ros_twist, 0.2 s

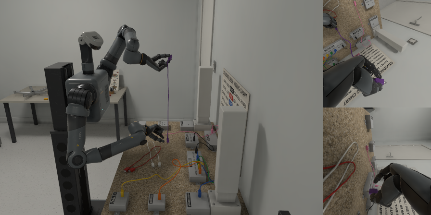R 460 26 99, 78 9 -61, 5 98 20, 17, tips 16 23 123, 26 69 125, 6 44 75, -13 40 66. L 495 63 582, 91 18 37, -33 -23 92, 3, tips 14 -33 123, 24 -58 125, 6 -45 64, -14 -43 56. Base. Camera 497 -1399 808, -3 94 -34, 100 3 0

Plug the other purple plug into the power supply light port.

right_twist: {linear: {x: 0.071, y: 0.002, z: 0.001}, angular: {x: 0.00, y: -0.01, z: -0.04}}
right_gripper: {position: 0.017}
right_thumb: {thumb_x: 0.000, thumb_y: 0.000, thumb_z: 0.000}
right_index: {index_x: 0.000, index_y: 0.000, index_z: 0.000}
right_middle: {middle_x: 0.000, middle_y: 0.000, middle_z: 0.000}
right_ring: {ring_x: 0.000, ring_y: 0.000, ring_z: 0.000}
left_twist: {linear: {x: 0.000, y: 0.000, z: 0.000}, angular: {x: 0.00, y: 0.00, z: 0.00}}
left_gripper: {position: 0.000}
left_thumb: {thumb_x: 0.000, thumb_y: 0.000, thumb_z: 0.000}
left_index: {index_x: 0.000, index_y: 0.000, index_z: 0.000}
left_middle: {middle_x: 0.000, middle_y: 0.000, middle_z: 0.000}
left_ring: {ring_x: 0.000, ring_y: 0.000, ring_z: 0.000}
cmd_vel: {linear: {x: 0.000, y: 0.000}, angular: {z: 0.00}}
